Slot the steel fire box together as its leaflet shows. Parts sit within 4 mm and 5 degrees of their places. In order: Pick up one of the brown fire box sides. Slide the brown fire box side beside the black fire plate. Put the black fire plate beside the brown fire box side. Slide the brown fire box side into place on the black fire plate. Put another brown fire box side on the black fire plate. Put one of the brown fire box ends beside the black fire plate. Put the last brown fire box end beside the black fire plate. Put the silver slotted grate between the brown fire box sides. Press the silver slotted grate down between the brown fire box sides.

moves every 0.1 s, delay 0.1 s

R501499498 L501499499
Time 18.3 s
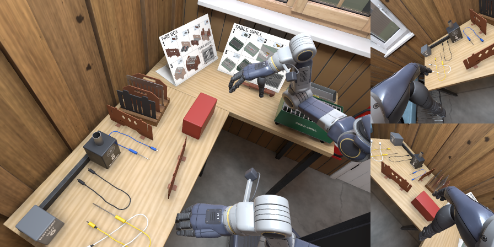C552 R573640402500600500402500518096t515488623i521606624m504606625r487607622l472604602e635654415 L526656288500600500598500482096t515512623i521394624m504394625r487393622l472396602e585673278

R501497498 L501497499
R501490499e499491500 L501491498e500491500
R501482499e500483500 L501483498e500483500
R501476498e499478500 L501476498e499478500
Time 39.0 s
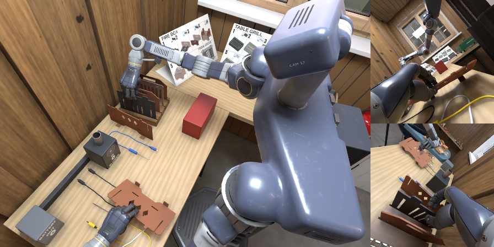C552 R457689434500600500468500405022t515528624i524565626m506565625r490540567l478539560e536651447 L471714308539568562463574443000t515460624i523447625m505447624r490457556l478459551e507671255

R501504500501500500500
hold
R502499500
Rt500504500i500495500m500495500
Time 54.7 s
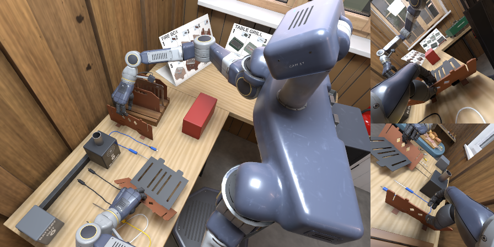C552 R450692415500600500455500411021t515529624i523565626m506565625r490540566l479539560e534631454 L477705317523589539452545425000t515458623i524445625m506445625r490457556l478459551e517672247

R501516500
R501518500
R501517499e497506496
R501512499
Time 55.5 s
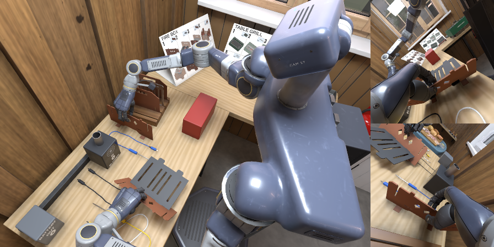C552 R450703415500600500455500411021t515529624i523565626m506565625r490540566l479539560e533636452 L477705317523589539452545425000t515458623i524446625m506445625r490457556l478459551e517672247

Rm500495500
Rt500505500i500494500m500495500
Rt500505500i500494500m500495500
Rt500505500i500494500m500495500
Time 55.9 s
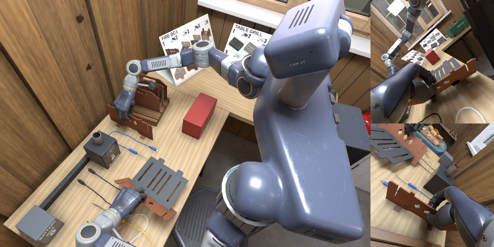C552 R450703415500600500455500411011t515534624i524560626m506560625r490540566l479539560e533636452 L477705317523589539452545425000t515458623i524446625m506445625r490457556l478459551e517672247

Rt500505500i500494500m500495500
Rt500505500i500494500m500495500
Rt500505500i500498500m500494500
Rt500501499i500496498m500499499
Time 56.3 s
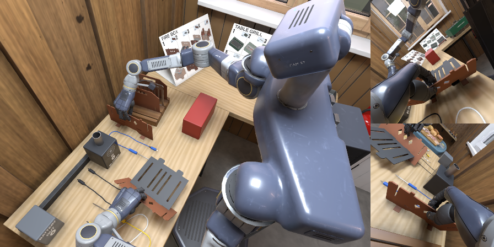C552 R450703415500600500455500411001t515539625i524555626m506555626r490540566l479539560e533636452 L477705317523589539452545425000t515458623i524446625m506445625r490457556l478459551e517672247

Rt501509496i498493497m499496497r500500499l500500499
Rt502518493i497489496m499492495r500500497l500500497
Rt503523490i497488495m499490494
R501498500i497487495r500500497
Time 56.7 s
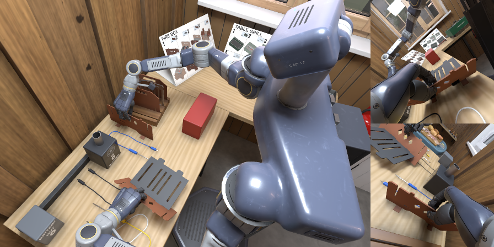C552 R450703415500600500455500411000t515540624i524553626m506554625r490540564l479540558e533636452 L477705317523589539452545425000t515458623i524446625m506445625r490457556l478459551e517672247

R501493500m499490495r500500497l501501498
R501487499l501501498
R501482499r500500497l501501498
R501482499r500500497l500500498
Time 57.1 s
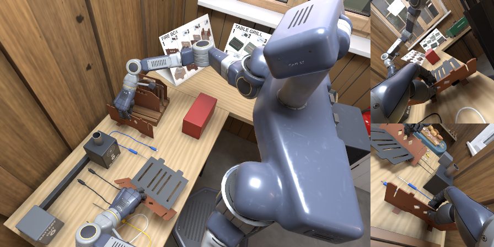C552 R450702415500600500455500411000t515541624i524553626m506554625r490540561l479540556e534635453 L477705317523589539452545425000t515458623i524445625m506445625r490457556l478459551e517672247

R501486498
R501492498r500501497l500500498
hold
hold
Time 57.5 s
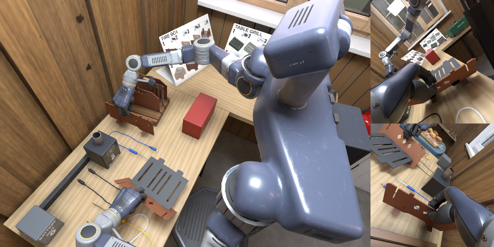C552 R451697415500600500455500411000t515541624i524553626m506554625r490540558l479540553e534633454 L477705317523589539452545425000t515458623i524446625m506445625r490457556l478459551e517672247

R507496494r500501499l500501498
R514496488500501500500
R524496478500502500500e516496509
R534496470500503500500r499501499e521493511
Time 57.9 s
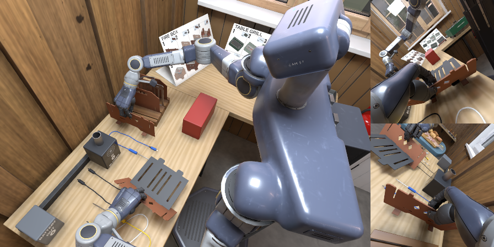C552 R454697412500600500454500411000t515541624i524553626m506554625r490541557l478541551e539633456 L477705317523589539452545425000t515458623i524446625m506445625r490457556l478459551e517672247

R539496466500503500500e522492511 Lt502481492m499511495
R540496465500503500500e519491509
R540496465500503500500e516489508
R540495465500503500500e512487506
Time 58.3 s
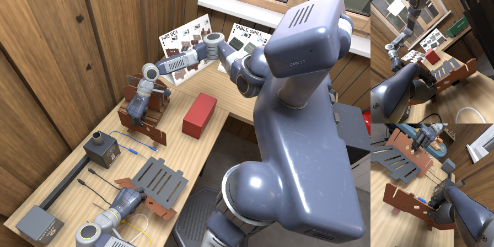C552 R469696400500600500450500413000t515541624i524553626m506554625r490542556l478542551e546630460 L477705317523589539452545425000t515459624i524446625m505445625r490457556l478459551e517671247

R541496464500503500500e508487504
R540496464500502500500e503486503
R540496464499502499500e499489501
R540497464499503499500e497498499
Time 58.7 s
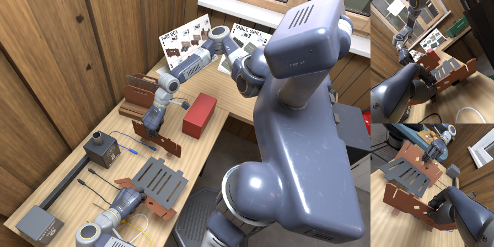C552 R490696383500600501447500415000t515541624i524553626m506554625r490542556l478542551e550623463 L477705317523589539452545425000t515459624i524446625m505446625r490457556l478459551e517672247

R541497464500503499500e497511498
R539498466500503500500e499525496
R526505474500503500500e498529494
R512512482e495526492
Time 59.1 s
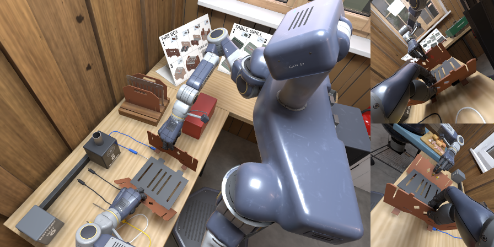C552 R507696369500600500443500418000t515541624i524553626m506554625r490542556l478542551e550633461 L477705317523589539452545425000t515459624i524446625m505446625r490457556l478459551e517672247

R501512487e491519492
R495507488e488513492
R494503491e489508494
R497501494e493504496
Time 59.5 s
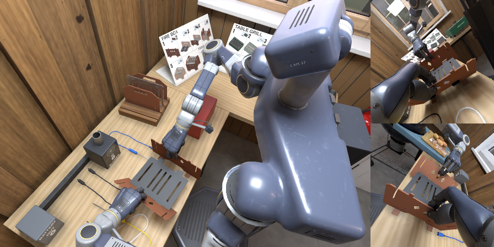C552 R507701364501600500442501418000t515541624i524553626m506554625r490542556l478542551e547639458 L477705317523589539452545425000t515459624i524446625m505446625r490457556l478459551e517671247

R500499497e496501498
R501498499e498499500
Re499498500
hold
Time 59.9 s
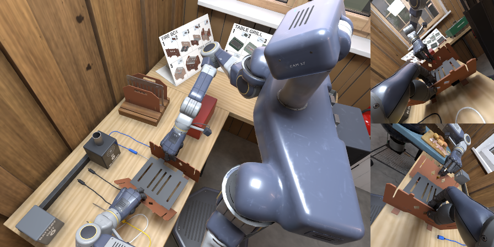C552 R506702362501600500442501418000t515541624i524553626m506554625r490542556l478542551e545640457 L477705317523589539452545425000t515459624i524446625m505446625r490457556l478459551e517672247

hold
R500498499t502521491i496487494r500501500
R500497498 L500500499
R499497497
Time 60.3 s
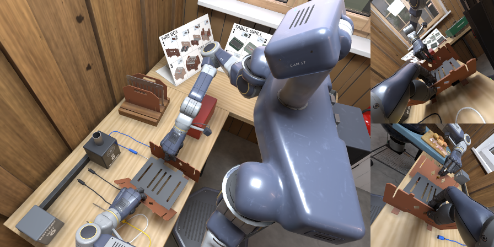C552 R506702362500600500442501418000t514540624i523552626m506554625r490542556l478542551e545640457 L477705317523589539452545425000t515459624i524446625m505446625r490457556l478459551e517671247

R499497497500501501500 Lm500511494
R498498497 L500500499499500500500
R498498496 L501499500
R498498496 L501499500499500501500
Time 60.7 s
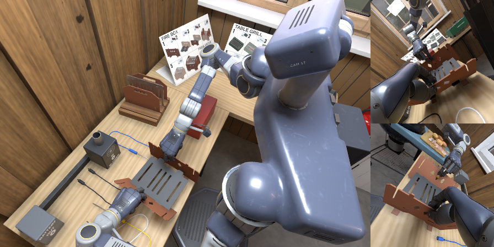C552 R505702361500600500442500419000t514540624i523552626m505554625r490543556l478542551e544641456 L477705317523589538452545425000t515459624i524446625m506446625r490457556l478459551e517671247

R499497496
R499497497501500500500 L501500499
R499497497 L501499499499500501500
L501499500
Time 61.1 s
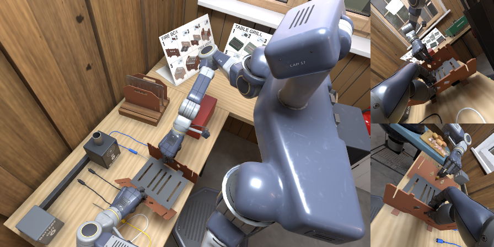C552 R504702360500600501442501419000t514540624i523552626m505554625r490543556l478542551e542642455 L477705318522590538452544424000t515459624i524446625m506446625r490457556l478459551e517672247

L501499500499500501500
R501498499 L501499500499500501500
L501499500499500501500
L501499500499500501500
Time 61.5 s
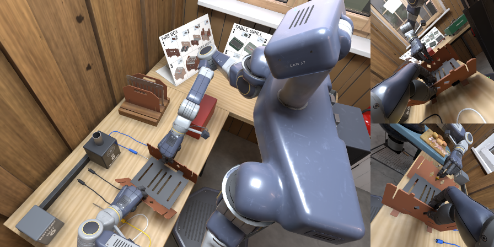C552 R504702359500600501442501419000t514540624i523552626m505554625r490543556l478542551e542643454 L477704318521591536451542424000t515459624i524446625m506446625r490457556l478459551e517671247

hold
R501497499 L501499500499500500500
R500497498 L501499500498500501500
L501499500
